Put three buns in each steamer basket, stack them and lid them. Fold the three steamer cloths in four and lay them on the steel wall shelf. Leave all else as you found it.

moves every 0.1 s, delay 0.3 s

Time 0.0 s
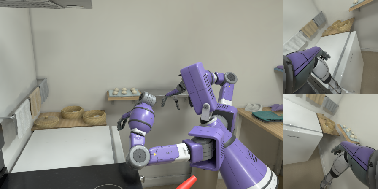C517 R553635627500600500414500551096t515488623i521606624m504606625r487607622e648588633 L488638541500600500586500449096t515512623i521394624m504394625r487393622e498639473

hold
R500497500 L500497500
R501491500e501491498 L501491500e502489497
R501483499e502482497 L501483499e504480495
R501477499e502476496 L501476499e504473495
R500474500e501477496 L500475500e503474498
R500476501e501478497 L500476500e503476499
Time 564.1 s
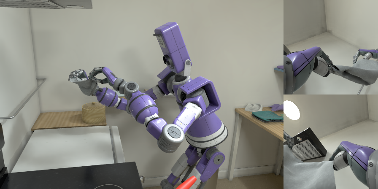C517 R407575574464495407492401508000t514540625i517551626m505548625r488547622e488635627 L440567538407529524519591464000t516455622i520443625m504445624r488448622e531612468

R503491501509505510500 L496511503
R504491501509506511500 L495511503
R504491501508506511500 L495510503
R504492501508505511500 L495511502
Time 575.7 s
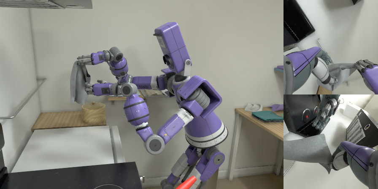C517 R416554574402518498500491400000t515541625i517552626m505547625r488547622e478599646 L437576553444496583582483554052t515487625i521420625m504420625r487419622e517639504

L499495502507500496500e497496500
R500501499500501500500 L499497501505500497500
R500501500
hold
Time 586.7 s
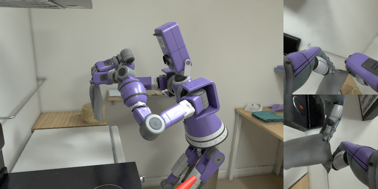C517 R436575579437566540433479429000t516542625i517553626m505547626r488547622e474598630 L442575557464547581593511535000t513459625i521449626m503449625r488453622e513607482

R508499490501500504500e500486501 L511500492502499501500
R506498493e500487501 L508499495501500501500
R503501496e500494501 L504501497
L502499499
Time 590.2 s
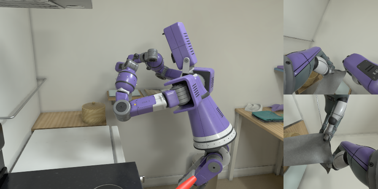C517 R485573668478558578404474493000t516542625i517553626m505547625r488547622e543588688 L477574647527542587593514465000t513459625i521449626m503448626r488453622e477610539

B490497412
B489497412
B490497415
B490497416
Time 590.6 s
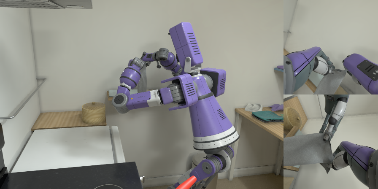C517 R515573691499558581405474518000t517542625i517553626m505547625r488547622e576588695 L501574672548542577580514442000t513459625i521449626m503448626r488453622e474610568

B490497418
B491498422
B492498426
B492498430
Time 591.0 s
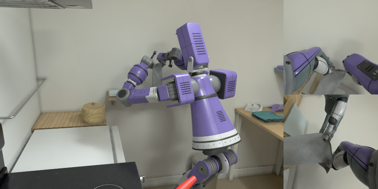C517 R548573704519558579412474540000t517543625i517554626m505546625r488547622e609588693 L530574689565542563564514424000t513459625i521449626m503448626r488453622e478610595

B492497432
B493497438
B493498442
B494498448
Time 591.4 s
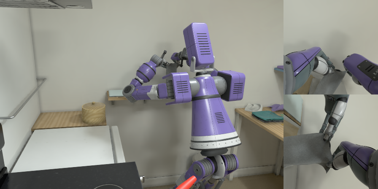C517 R580573709537558573424474560000t518543625i516554626m505545624r488547622e641588683 L560574699578542546545514412000t513458625i521449626m503448626r488453622e489610623

B495498453
B496498460
B496499465
B496499472
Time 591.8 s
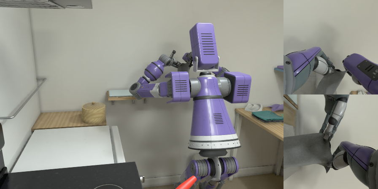C517 R601573709547558567433474570000t519543624i516554626m505545624r488547622e655588675 L579574701584542535532514406000t513458625i521449626m503448626r488453622e497610634

B497499478
B498499485
B499500492
hold
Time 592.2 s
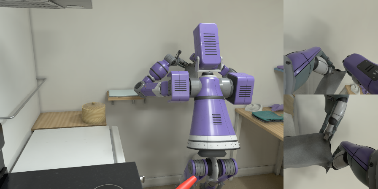C517 R614573707553558562440474576000t519543624i516554626m505544624r488547622e666588668 L591574702587542526523514404000t513458625i521449626m503448626r488453622e504610643

hold
hold
hold
hold
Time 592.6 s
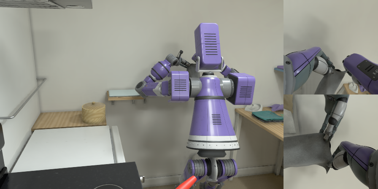C517 R617573706554558561442474577000t519543624i516554626m505544624r488547622e669588665 L594574701587542525521514403000t513458625i521449626m503448626r488453622e507610645

hold
hold
hold
hold
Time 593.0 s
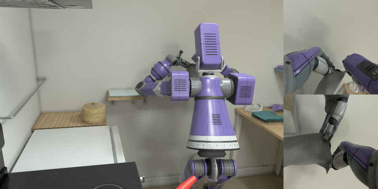C517 R617573706554558561442474577000t519543624i516554626m505544624r488547622e668588665 L594574701587542525521514403000t513458625i521449626m503448626r488453622e507610645

hold
hold
hold
hold
hold
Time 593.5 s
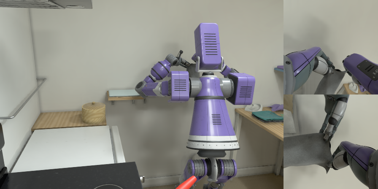C517 R617573706554558561442474577000t519543624i516554626m505544624r488547622e668588665 L594574701587542525521514403000t513458625i521449626m503448626r488453622e507610645

hold
hold
hold
hold
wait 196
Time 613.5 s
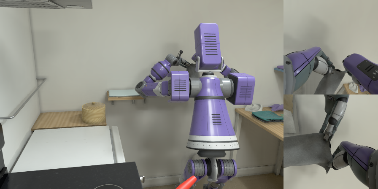C517 R617573706554558561442474577000t519543624i516554626m505544624r488547622e668588665 L594574701587542525521514403000t513458625i521449626m503448626r488453622e507610645

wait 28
R501503501 L501502501
R501505501499501500500 L501505502500501500500
R502509502 L502509503
R502512503499502500500 L501512504500501500500
R503516504498502500500 L502515506500502500500
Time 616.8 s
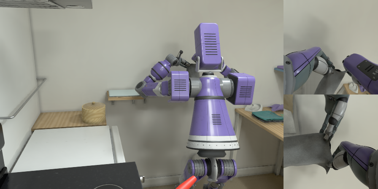C517 R617574706554558561442474577000t519543624i516554626m505544624r488547622e669588665 L594574702587542525521514403000t513458625i521449626m503448626r488453622e507610645

R503517505498502499500 L503517508500502500500
R501517509497502499500 L502516510500502500500
R500515513497502500500 L501514512500502500500
R499511516498501500500 L499510516499501500500
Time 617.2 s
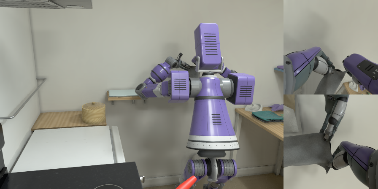C517 R618579707556559558444476579000t519543624i516554626m505544624r488547622e669591665 L595579704588542523518514403000t513458625i521449626m503448626r488453622e507613644

R498508518498500500500 L498507518
R498504520498500500500 L498504519498500499500
R498503521498500500500 L498504520
R497502520498500499500 L498503520498500500500
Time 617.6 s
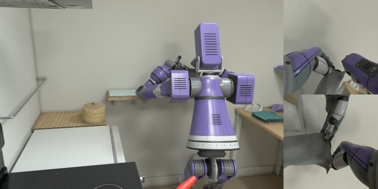C517 R618585713558561555445479581000t519544624i516554626m505544624r488547622e669594665 L595585709588542520516513402000t513458625i521449626m503448626r488453622e507616643

R496503519 L498503520
R496503520498500500500 L497503520499500500500
R497503520 L497503520499500500500
R497501520498499500500 L497502520
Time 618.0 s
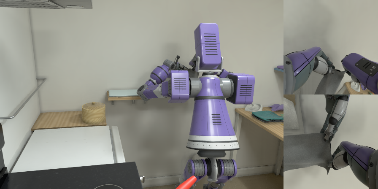C517 R617586721558562552445483582000t519544624i516554626m505544624r488547622e667594666 L594586717589542519516510402000t513458625i521449626m503448626r488453622e510616645

R497501520 L497501520499499500500
R498501520498500500500e494493502 L496501520498499499500
R498501520498500500500 L496501520e505493506
R498500520498500500500 L497501520499500500500
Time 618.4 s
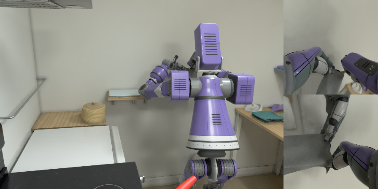C517 R615587729558564550445485582000t519544624i516554626m505544624r488547622e664593666 L593587726589543518516509402000t513458625i521449626m503448626r488453622e512615647

R497500520498499500500 L497500520
R497502520498499499500 L497503520499500500500
R498503519498500500500 L497503520
R498506517499500500500 L497506518499499500500
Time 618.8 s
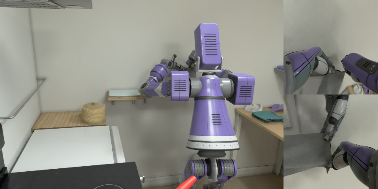C517 R614587738559565548445488583000t519544624i516554626m505544624r488547622e660590667 L591587734589542517516507402000t513458625i521449626m503448626r488453622e515612650

R498510516 L499511515
R498515513 L499516512
R499517510500500500500 L499518510500500500500
R499518507 L499518509
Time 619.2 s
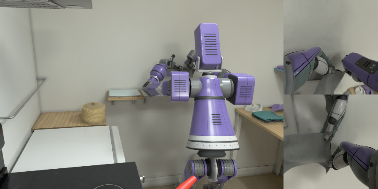C517 R612589745559566547445490583000t519544624i516554626m505544624r488547622e655589667 L589590742589542517516505401000t513458625i521449626m503448626r488453622e519611653

R499519507 L499518507
R499520506 L499519506
R499519504 L499519505
R499518503 L499517503
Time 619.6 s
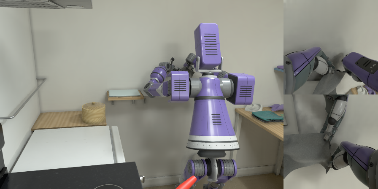C517 R612598750559566546445490583000t519544624i516554626m505544624r488547622e654593668 L589598746589542517516505401000t513458625i521449626m503448626r488453622e521614653

R499514502 L500513502
R499511502 L500511501
R500508501 L500507501
L500504500
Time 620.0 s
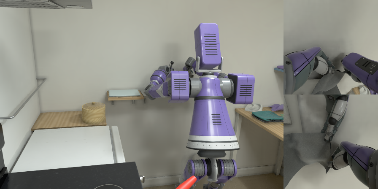C517 R611604751559566547445490583000t519544624i516554626m505544624r488547622e653596667 L588604747589542517516505402000t513458625i521449626m503448626r488453622e522616652

L500502500
hold
R500500500
hold
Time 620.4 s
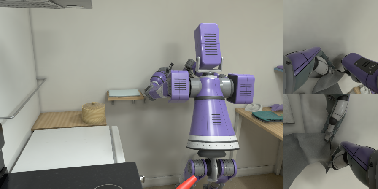C517 R611607752559566547445490583000t519544624i516554626m505544624r488547622e654598667 L589607748589542517516505402000t513458625i521449626m503448626r488453622e522618652

hold
hold
R499500500
hold
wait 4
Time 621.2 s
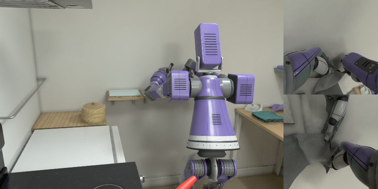C517 R611607752559566547445490583000t519544624i516554626m505544624r488547622e653598667 L588607748589542517517505402000t513458625i521449626m503448626r488453622e522618652

hold
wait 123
R500498499 L500497500
R500494497500501500500 L499494499500501500500
R500490495499503500500 L499490497500502500500
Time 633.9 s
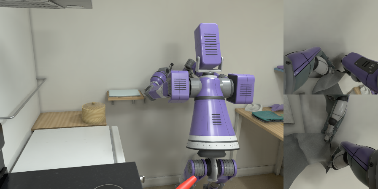C517 R611607752559566547445490583000t519544624i516554626m505544624r488547622e653598667 L588607748589542517517505402000t513458625i521449626m503448626r488453622e522618652

R500488493499504500500 L499489496500502500500
R499485491499504500500 L499485494500503500500
R498483489499505500500 L499482493500503500500
R498482488499505500500 L499481492500503500500
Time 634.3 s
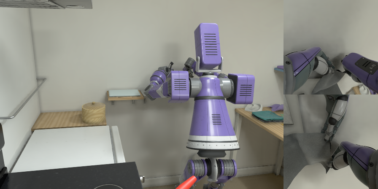C517 R611604750560566545447491584000t519544624i516554626m505544624r488547622e653597667 L588604747589542516515505401000t513458625i521449626m503448626r488453622e522617652

R499482488499505499500 L499482492500503500500
R499482487500505499500 L500482492500503500500e495489501
R500482486500506500500 L501483491500503500500
R501484485500506500500 L501484490500504500500
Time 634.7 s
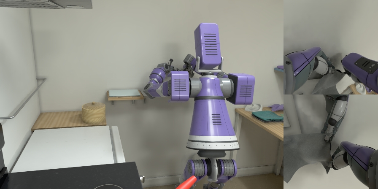C517 R611597745563567540453492588000t519544624i516554626m505544624r488547622e651593668 L588597744590542512511505401000t513458625i521449626m503448626r488453622e521614653

R502484485500505500500 L501484490500504500500
R501484485500505500500e500488500 L500485490500503500500
R502485484500506500500 L501485488500503500500
R502487483500505500500 L502487486500503500500
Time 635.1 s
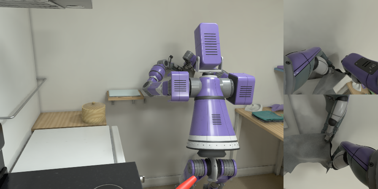C517 R611590739566566535460492591000t519544624i516554626m505543624r488547622e649589668 L589590740590542508506505400000t513458625i521449626m503448626r488453622e519611653

R501487483500504500500 L503487485500503500500
R502489482500504500500e503490499 L503489484
R501490481500503500500e506486498 L502489483500502500500
R502491480500503500500e509484497 L502490482500502500500
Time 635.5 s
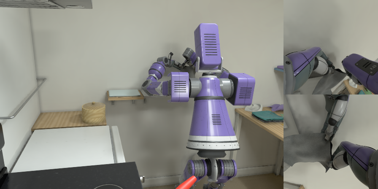C517 R612584732568567531466491594000t519544624i516554626m505543623r488547622e649585668 L589584735590542504502506400000t513458625i521449626m503448626r488453622e517609653

R501492480500503500500e509480497 L502492482
R501494482e510475496 L502495484499502500500
R501494485500502500500e510473494 L501495487
R501493489501502500500e507477494 L501493490
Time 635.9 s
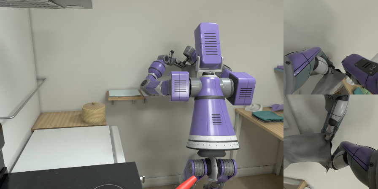C517 R613580724569566528470491595000t519544624i516554626m505542623r488547622e651580667 L591580727591542502500506400000t513458625i521449626m503448626r488453622e515607651

R501497493e504486496 L500497493
R501500497499501500500 L500500497500501500500
hold
hold
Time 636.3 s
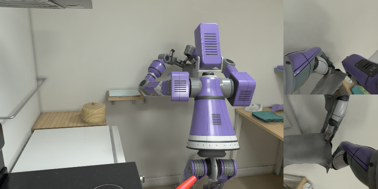C517 R614578718570566527473490596000t519544624i516554626m505542623r488547622e655570665 L591578722591542501498505400000t513458625i521449626m503448626r488453622e513607650

hold
hold
hold
hold
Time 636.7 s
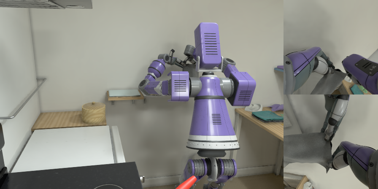C517 R614578718571566526473491596000t519544624i516554626m505542623r488547622e656569665 L591578722591542500498505400000t513458625i521449626m503448626r488453622e512607650

hold
hold
hold
hold
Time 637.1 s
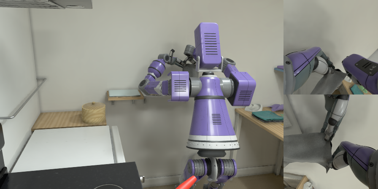C517 R614577718571566526473491596000t519544624i516554626m505542623r488547622e656569665 L591577722591542500498505400000t513458625i521449626m503448626r488453622e512607650

hold
hold
hold
hold
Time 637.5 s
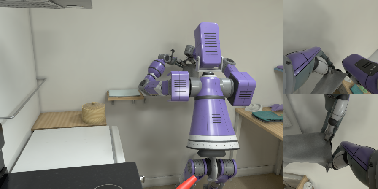C517 R614577718571566526473491596000t519544624i516554626m505542623r488547622e656569665 L591577722591542500498505400000t513458625i521449626m503448626r488453622e512607650

hold
hold
hold
hold
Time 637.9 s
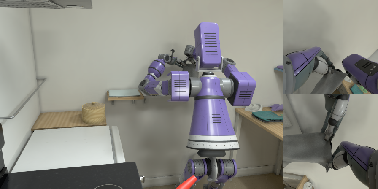C517 R614577718571566526473491596000t519544624i516554626m505542623r488547622e656569665 L591577722591542500498505400000t513458625i521449626m503448626r488453622e512607650

hold
hold
hold
hold
hold
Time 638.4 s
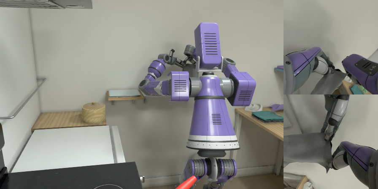C517 R614577718571566526473491596000t519544624i516554626m505542623r488547622e656569665 L591577722591542500498505400000t513458625i521449626m503448626r488453622e512607650

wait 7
R500501502 L500501502500499500500
R499501505e500495499 L500501504500498500500
R498502508e499493498 L499502507500497500500
R498502510e498493498 L498503509500496500500
R498503512e497494499 L498504511500496500500
R498507514e497494498 L499508513500496500500e502501501
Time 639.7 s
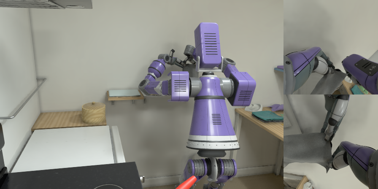C517 R614578719571566526473491596000t519544624i516554626m505542623r488547622e655568664 L591578723591542502499505400000t513458625i521449626m503448626r488453622e513607650

R497509515e496498500 L499510515e504504503
R497509514 L498509515501498500500
R498510513 L498510514
R499512514 L498511513501500500500
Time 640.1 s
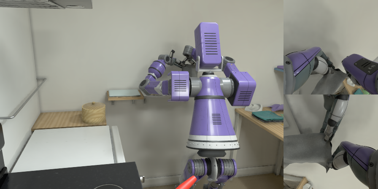C517 R613580724571566526473491596000t519544624i516554626m505542623r488547622e654566664 L590580727590542506504505400000t513458625i521449626m503448626r488453622e513607650

R499513513 L499512513
R498513512 L499512512501500500500
R498513512501499500500 L498512511
R499513512 L498513510501499500500
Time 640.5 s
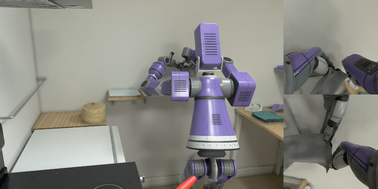C517 R612584729571566526474491596000t519544624i516554626m505542623r488547622e652567664 L589584733590542508506506400000t513458625i521449626m503448626r488453622e515609652

R499515511501499500500 L498514510502499500500
R499514510 L498514510
R498514509501499500500 L498514510502500500500
R498514508501499500500 L499516509
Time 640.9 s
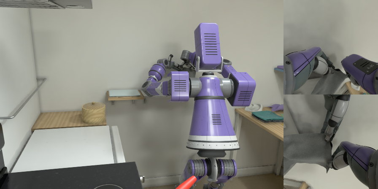C517 R611589735571566527473490596000t519544624i516554626m505542623r488547622e650571665 L588589738590542508506507400000t513458625i521449626m503448626r488453622e517611652

R499515507501499500500 L499517507501500500500
R500516507501499500500 L500516505502499500500
R500517506501499500500 L500517504
R500516505501499500500e502506501 L500517503502500500500
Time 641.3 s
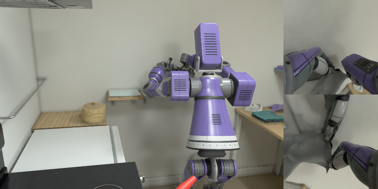C517 R610595738570565528472489595000t519544624i516554626m505542623r488547622e649574666 L588595742590542510506510401000t513458625i521449626m503448626r488453622e519614652

R500515503501499500500e502505501 L499514503
R500512502 L499513503501500500500
R500509501 L499508502501499500500
R501507501 L500508501
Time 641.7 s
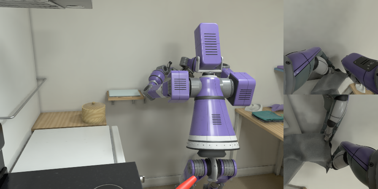C517 R610603741570565530471488595000t519544624i516554626m505542623r488547622e649579667 L587603744590542511506513401000t513458625i521449626m503448626r488453622e520619651

R500503501
R500501500500499500500
hold
hold
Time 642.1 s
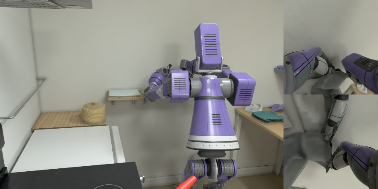C517 R610606742570565531470487595000t519544624i516554626m505542623r488547622e649580667 L587606745590542512507514401000t513458625i521449626m503448626r488453622e520620650

hold
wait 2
R500502501501500500500 L500502499501500500500
R500504501502499500500 L500504499501500501500
R501507500504497501500 L500507498501499501500
